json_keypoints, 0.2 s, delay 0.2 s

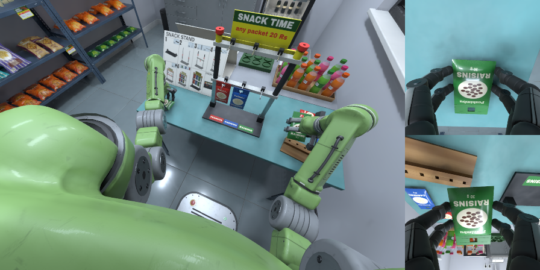R 568 -231 142, 50 3 -86, -8 100 -1, 70, tips 19 -44 146, 18 42 146, -18 42 146, -18 -43 146. L 561 475 17, 0 0 -100, -100 0 0, 70, tips 18 45 147, 18 -41 146, -18 -42 146, -18 44 147. Base. Camera 95 28 642, 47 21 -86, 40 -92 0
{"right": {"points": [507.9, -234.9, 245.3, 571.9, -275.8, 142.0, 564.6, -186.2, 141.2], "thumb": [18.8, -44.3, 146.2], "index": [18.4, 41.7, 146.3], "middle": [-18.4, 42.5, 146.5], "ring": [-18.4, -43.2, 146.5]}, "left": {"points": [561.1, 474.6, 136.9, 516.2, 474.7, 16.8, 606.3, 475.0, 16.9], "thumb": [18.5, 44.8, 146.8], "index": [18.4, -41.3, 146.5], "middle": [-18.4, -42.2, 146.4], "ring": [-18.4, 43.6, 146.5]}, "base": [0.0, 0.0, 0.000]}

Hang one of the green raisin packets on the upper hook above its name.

{"right": {"points": [461.6, -185.6, 268.9, 544.9, -218.4, 180.6, 540.3, -143.5, 180.3], "thumb": [18.9, -39.4, 145.9], "index": [18.4, 33.3, 145.4], "middle": [-18.4, 33.3, 145.6], "ring": [-18.4, -33.1, 145.5]}, "left": {"points": [561.1, 474.5, 137.0, 523.8, 474.8, 16.9, 598.9, 475.0, 17.1], "thumb": [18.5, 40.0, 146.7], "index": [18.4, -32.4, 145.7], "middle": [-18.4, -33.5, 145.9], "ring": [-18.4, 34.1, 145.8]}, "base": [-0.1, 0.2, 0.000]}
